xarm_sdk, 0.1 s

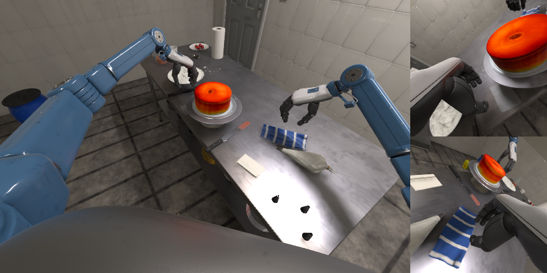R 815 -265 106, 2 0 -100, 22 98 0, 44, tips 21 34 176, 29 99 178, 6 99 178, -18 100 172, -39 102 155. L 947 331 147, -1 -1 -100, -61 79 0, 60, tips 21 -26 177, 30 -107 178, 6 -107 178, -18 -108 172, -39 -110 155. Camera 137 19 652, 65 16 -75, 23 -97 0
right.set_servo_cartesian([815.3, -264.7, 105.9, 179.8, 1.3, 167.4])
right.set_gripper_position(274)
right.move_thumb(21.3, 33.7, 176.3)
right.move_index(29.5, 98.7, 177.9)
right.move_middle(5.6, 99.3, 177.8)
right.move_ring(-17.9, 99.9, 172.3)
right.move_little(-39.1, 102.4, 155.4)
left.set_servo_cartesian([947.0, 331.2, 146.7, -179.8, -0.5, -142.6])
left.set_gripper_position(372)
left.move_thumb(21.3, -26.2, 176.5)
left.move_index(29.9, -106.8, 177.7)
left.move_middle(5.6, -107.4, 177.7)
left.move_ring(-17.9, -107.8, 172.3)
left.move_little(-38.9, -110.2, 154.7)

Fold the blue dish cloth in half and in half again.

right.set_servo_cartesian([814.9, -262.6, 106.6, 180.1, 0.8, 169.4])
right.set_gripper_position(276)
right.move_thumb(21.6, 33.5, 176.1)
right.move_index(29.4, 98.8, 177.9)
right.move_middle(5.6, 99.4, 177.8)
right.move_ring(-17.8, 99.9, 172.2)
right.move_little(-39.1, 102.6, 155.4)
left.set_servo_cartesian([948.4, 333.8, 133.0, -179.8, -0.2, -142.6])
left.set_gripper_position(373)
left.move_thumb(21.4, -25.9, 176.6)
left.move_index(29.9, -107.0, 177.7)
left.move_middle(5.6, -107.8, 177.9)
left.move_little(-38.8, -110.4, 154.7)
